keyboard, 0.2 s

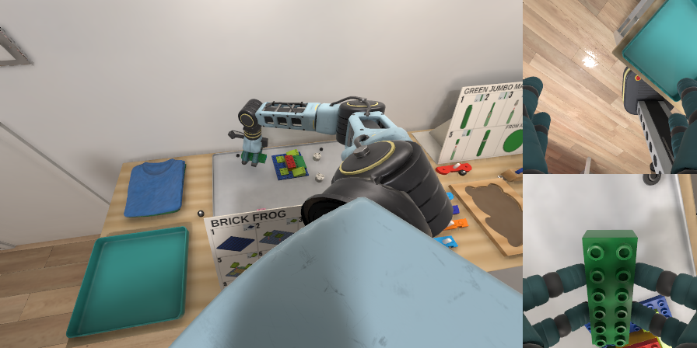R -28 620 506, 0 100 0, 25 0 97, 26, tips 19 -21 108, 19 21 108, -19 21 108, -19 -21 108. L -527 307 -56, 0 100 0, 67 0 74, 112, tips 19 66 131, 19 -66 131, -19 -66 131, -19 66 131. Base. Head -48 55. Camera 677, 0 82 57, 100 0 0

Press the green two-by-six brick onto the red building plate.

R> d32 r4 w2 e16 x15
